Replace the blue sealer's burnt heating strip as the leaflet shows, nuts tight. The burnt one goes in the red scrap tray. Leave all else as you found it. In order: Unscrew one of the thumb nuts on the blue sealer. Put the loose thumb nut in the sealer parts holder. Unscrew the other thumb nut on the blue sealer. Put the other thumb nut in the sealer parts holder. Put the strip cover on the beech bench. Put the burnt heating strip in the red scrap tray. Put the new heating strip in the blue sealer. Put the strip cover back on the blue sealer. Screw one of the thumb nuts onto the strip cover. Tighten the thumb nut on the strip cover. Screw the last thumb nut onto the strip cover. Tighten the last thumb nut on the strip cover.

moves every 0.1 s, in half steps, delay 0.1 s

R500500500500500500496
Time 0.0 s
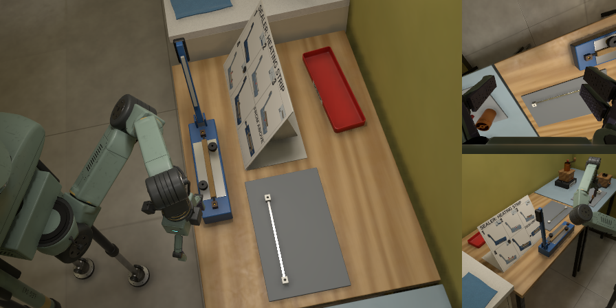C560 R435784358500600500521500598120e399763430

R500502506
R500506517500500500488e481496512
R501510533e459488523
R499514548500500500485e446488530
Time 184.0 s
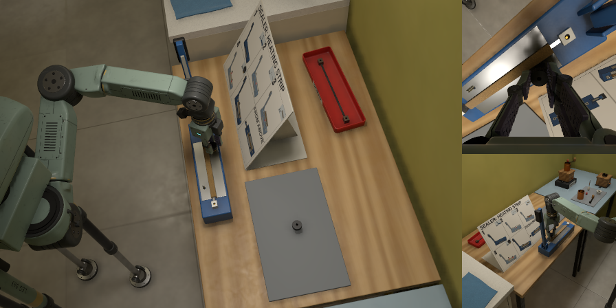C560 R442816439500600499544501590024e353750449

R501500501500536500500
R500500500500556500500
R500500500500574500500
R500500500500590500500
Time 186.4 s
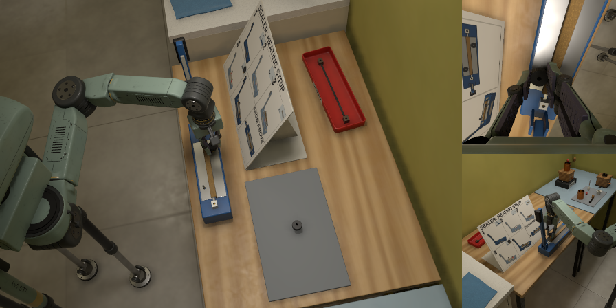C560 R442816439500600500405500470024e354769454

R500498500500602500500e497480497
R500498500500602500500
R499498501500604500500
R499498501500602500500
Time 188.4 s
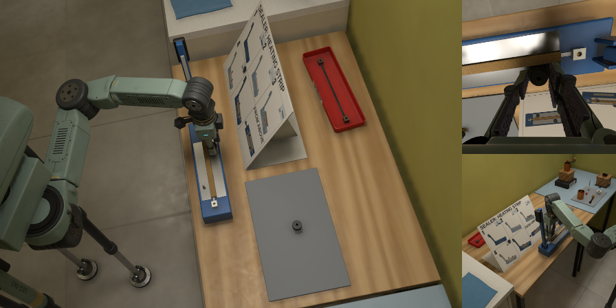C560 R442816439500600500498500600034e355772454

hold
hold
R499500499500484500500
R499500499500464500500
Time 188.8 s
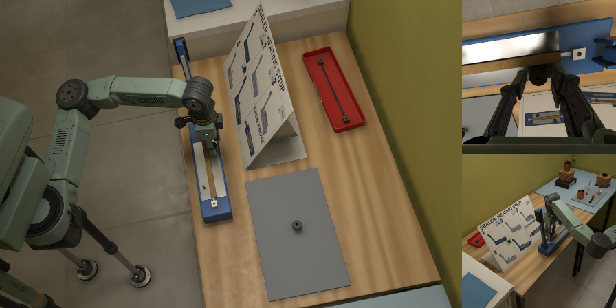C560 R442816439500600500497500600038e355772454

R500500500500444500500
R500500500500426500500
R500500500500410500500
R500500500500400500500
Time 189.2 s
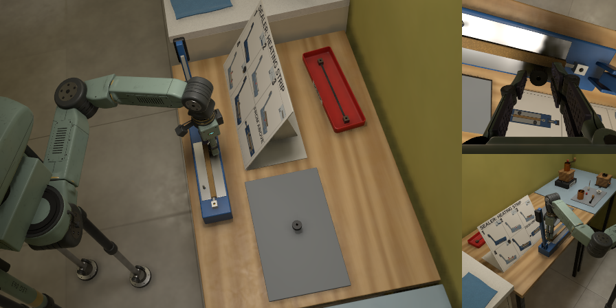C560 R442816439500600500453500588038e355771454

R500500500500398500500
R500500500500396500500
R501500499500396500500
R501500499500398500500
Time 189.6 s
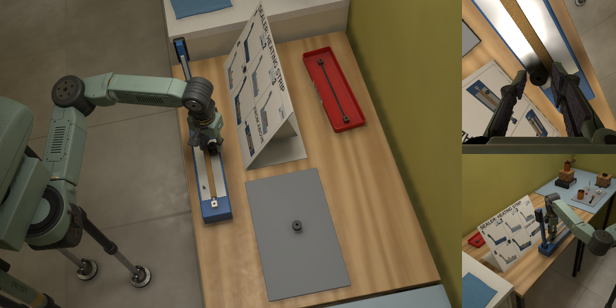C560 R442816439500600500405500533038e354767454

R500498500500398500500
R500498500500396500500
R500500500500396500500
R500500500500398500500
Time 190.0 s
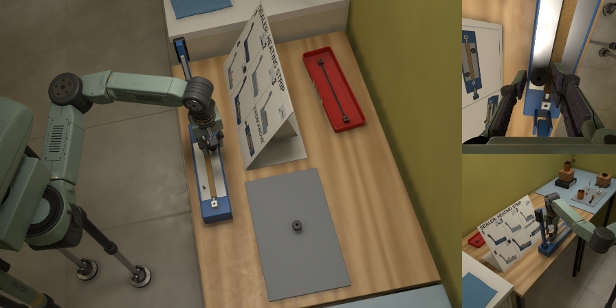C560 R442816438499600500409499459038e354763453

R500500500500398500500
R500500500500396500500
R500500500500398500500
R500500500500396500500
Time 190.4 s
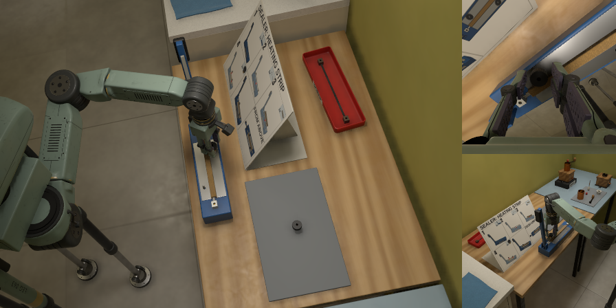C560 R442816438500600500461500408038e353759452

R500500500500398500500
R500500500500396500500
R500500500500396500500
R500500500501396501500e499476493
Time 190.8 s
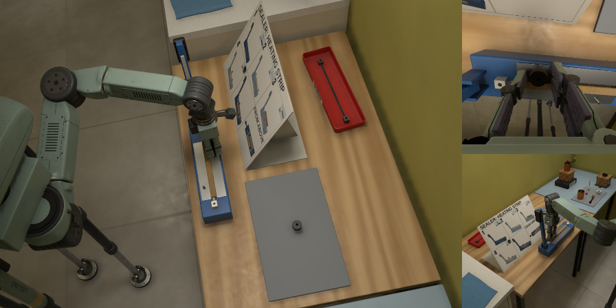C560 R442816438500600499535500406038e353754451

R500500500500396500500e499502501
R500500500500398500500
R499500501500398500500e499496499
R500498500501396501500e501506501
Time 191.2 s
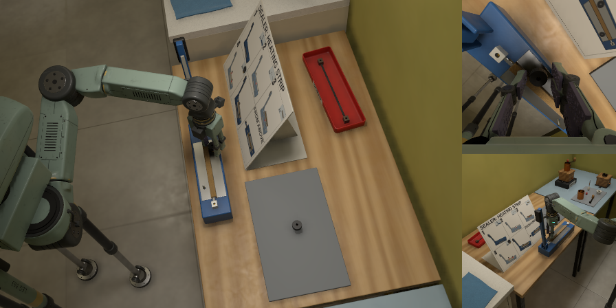C560 R443816438500600500590500456038e353751450

R500500500500398500500
R500502500500398500500e500492497
R499500501500398500500e500506503
R500500500500400500500
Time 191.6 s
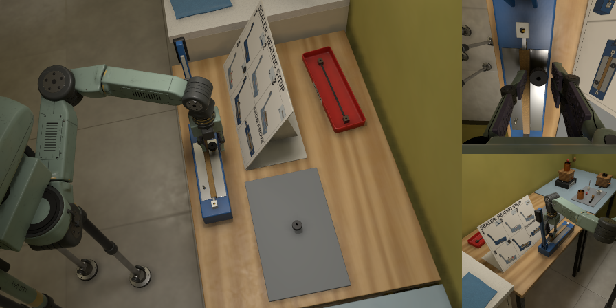C560 R443816439500600500595500530038e353751450

R500502500500406500500e501490496
R500502500500416500500
R500500500500436500500
R500498500500452500500
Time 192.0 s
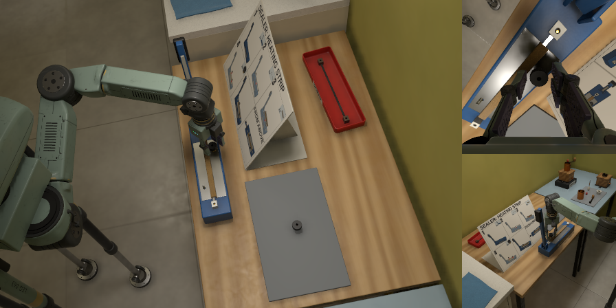C560 R443817439500600500558500582038e353750449

R500498500500474500500
hold
hold
R500500500500500500462
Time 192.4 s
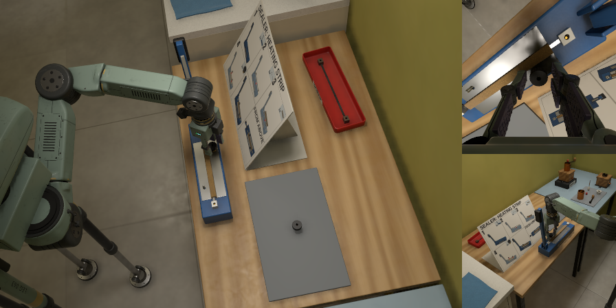C560 R442816439500600500544500590038e353747448

hold
hold
hold
hold
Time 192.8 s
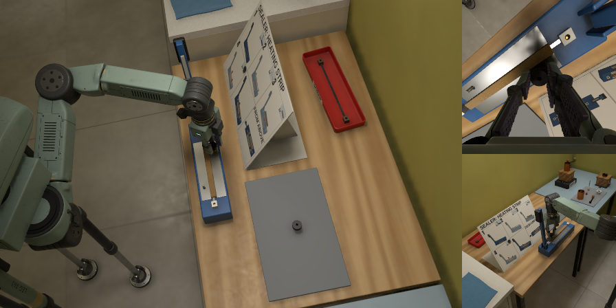C560 R442816439500600500544500590025e353747448

hold
hold
hold
hold
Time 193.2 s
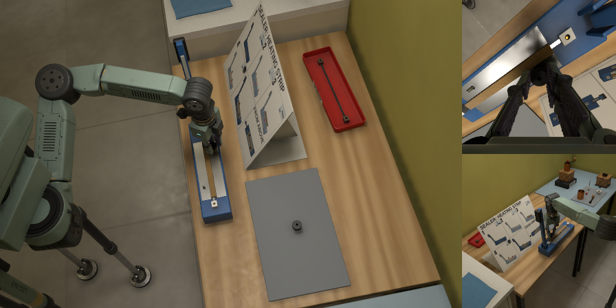C560 R442816439500600500544500590024e353747448

hold
R501500501500518500500
R501500501500536500500
R501500501500558500500
R501500501500576500500
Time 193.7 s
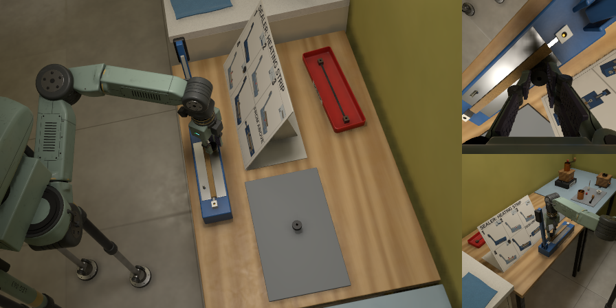C560 R442816439500600500554500584024e353748449

R501500501500592500500
R501500501500600500500
R501500501500604500500e503534511
R501500501500604500500
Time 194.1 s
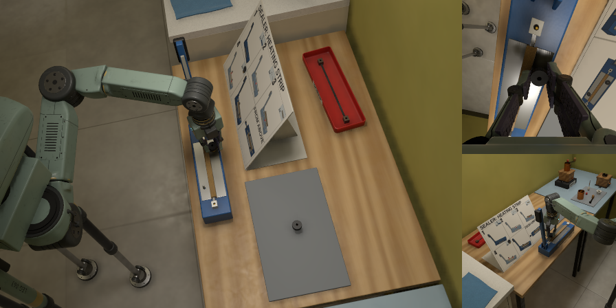C560 R442816439500600500593500536024e353753450

R501500501500606500500
R501500501500606500500
R501500501500604500500
R501500501500604500500
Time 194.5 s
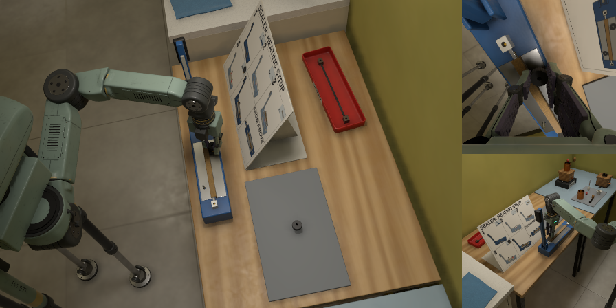C560 R442816438500600500593500463024e353759452

R501500501500606500500
R501500501500606500500
R501500501500606500500
R500500500500606500500
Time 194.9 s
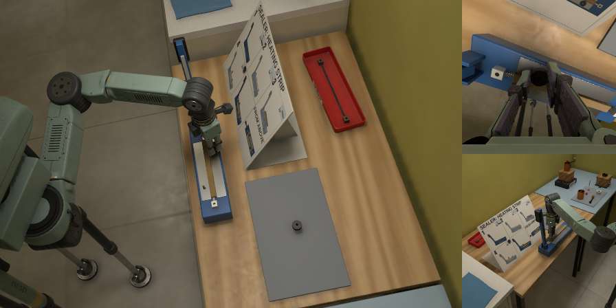C560 R442816439500600500543500410024e353763453

R500500500499604501500
R500500500499604501500e504528504
R500500500500604500500
R500500500499604499500
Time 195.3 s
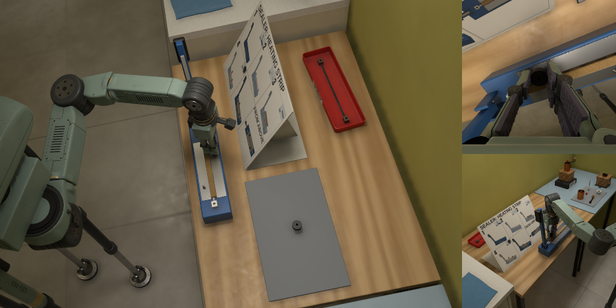C560 R442816439500600500469500405024e354767454

R500500500497602500500
R500500500499602501500e499488499
R500500500500602500500e497480497
R500500500500602500500
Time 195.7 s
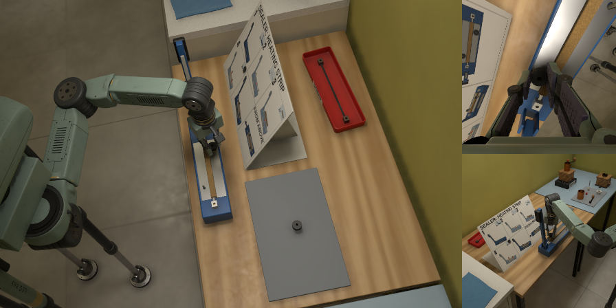C560 R442816439500600500412500453024e354769454

R500500500500604500500
R500500500500604500500
R500498500500604500500e506504500
R500498500500604500500e496484499
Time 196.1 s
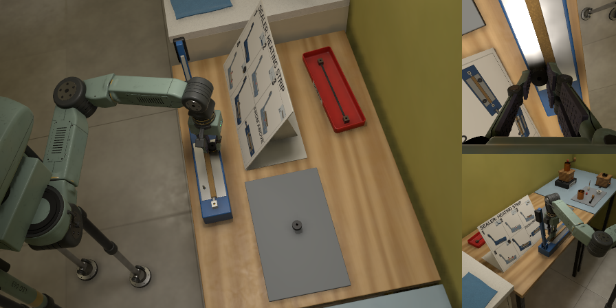C560 R442816439500600500403500526024e354770454

R499498501500604500500
R499498501500604500500
R499498501500596500500
R499498501500586500500
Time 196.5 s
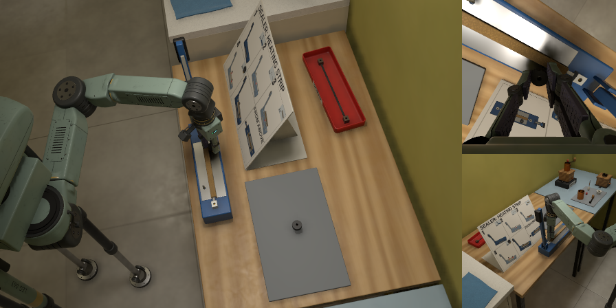C560 R442816439500600500447500585024e354769454

R499498501500566500500
R500498500500546500500
R500498500500526500500
hold
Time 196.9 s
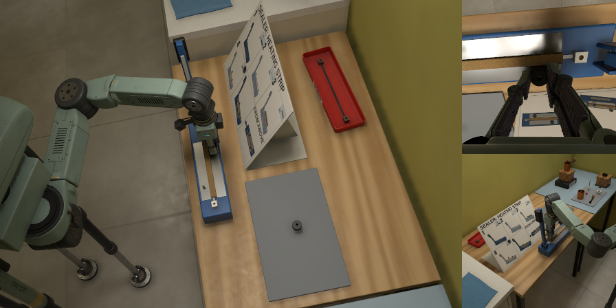C560 R442816439500600500494500600024e355771454

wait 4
R501496501
hold
hold
R501496501500500500514
R500498503500500500506
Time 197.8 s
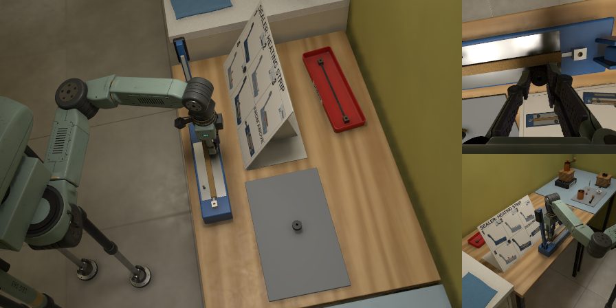C560 R442816439500600500499500600024e355771454

hold
hold
R499502499500500500508
hold
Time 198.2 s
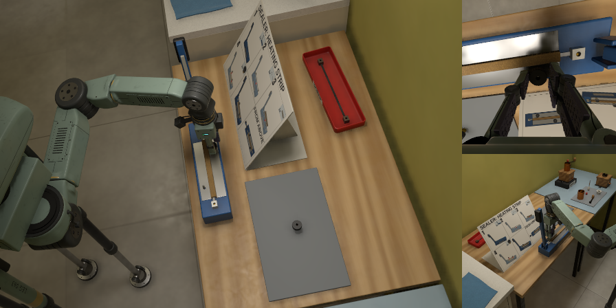C560 R442816439500600500499500600030e355771454

hold
hold
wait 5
R501502499
hold
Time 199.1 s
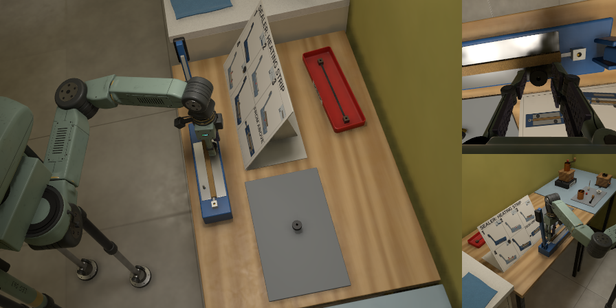C560 R442816439500600500499500600038e355771454

R500500500
hold
R500500500500496500500
R500500500500482500500
R500500500500466500500
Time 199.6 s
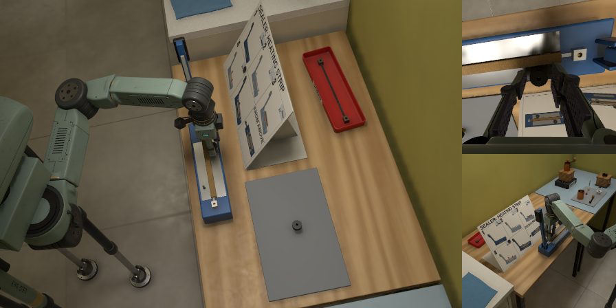C560 R442817439500600500496500600038e355771454

R500498500500444500500
R500500500500426500500
R500500500500412500500
R500500500500402500500
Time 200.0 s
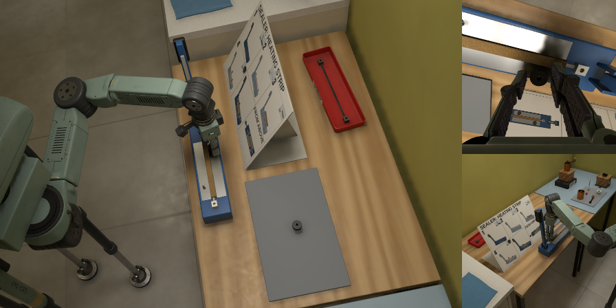C560 R442817439500600500453500588038e355770454

R500500500500398500500
R500500500500398500500
R500500500500396500500
R500498500500398500500
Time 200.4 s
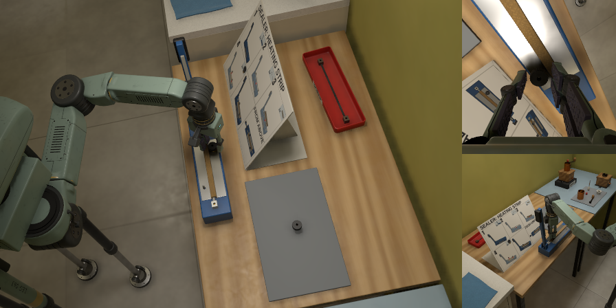C560 R442816439500600500406500533038e354767454

R500498500500398500500
R500500500500396500500
R501500501500398500500
R501500501500396500500e497472494
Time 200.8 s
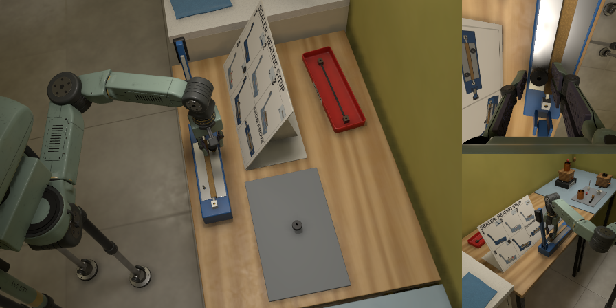C560 R442816439500600500409500459038e354762453

R500500500500398500500
R500500500500398500500
R499500501500396500500
R499500501500398500500
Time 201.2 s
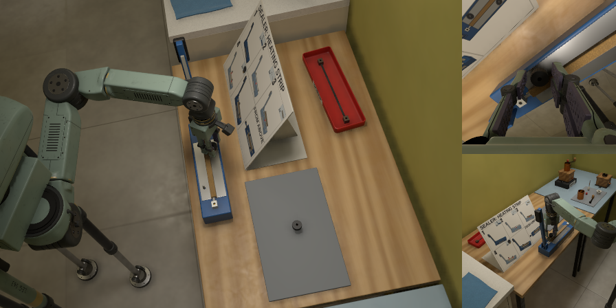C560 R442816439500600500462500408038e353757452

R500500500500400500500
R500502500500396500500
R500500500500398500500e501498499
R500500500500396500500e500502500
